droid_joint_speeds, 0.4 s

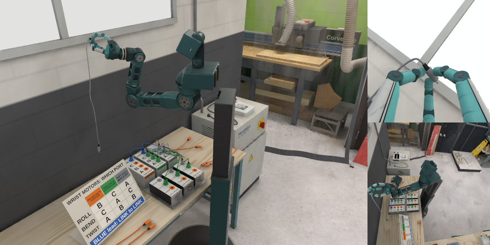R joints 10 74 124 47 -90 80, 582 10 936, 91 -3 42, -11 -98 16, 17, tips 0 -17 151, 16 9 152, -13 8 151. Torso joints 836. Base. Camera -238 1325 1252, 22 -85 -48, -97 -24 -2

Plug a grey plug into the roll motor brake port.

[0.00, 0.00, 0.00, 0.00, 0.00, 0.00, 0.99, 0.000, 0.000, 0.000, 0.000, 0.000, 0.000, 0.001, 0.001, -0.002, 0.000, 0.000, 0.000, 0.000]
